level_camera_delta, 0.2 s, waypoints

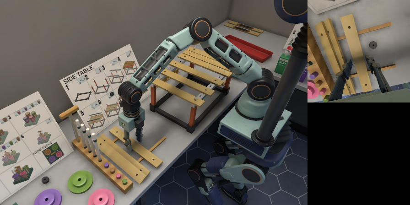R -88 838 671, 0 100 0, 67 0 74, 52. Base. Camera 880, 0 67 74, 100 0 0

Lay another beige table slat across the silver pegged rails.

R500505500500500500500
